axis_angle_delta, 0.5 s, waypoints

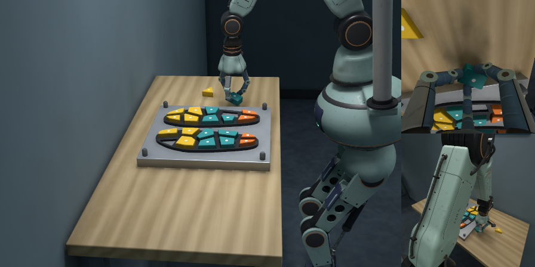R 372 29 52, 1 0 -100, -74 68 -1, 30, tips 0 -18 143, 23 7 144, -23 11 145. Base. Camera 240 1673 784, 13 -87 -47, -99 -13 -4

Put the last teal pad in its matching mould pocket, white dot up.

position: 0.3 11.3 1.8; rotation: 0.00 0.00 1.00 31.3; gripper: 1.5; thumb: 0.0 0.9 -0.4; index: -3.1 -0.1 -1.4; middle: 2.9 -1.1 -1.5
base: 0.0 0.0 0.0
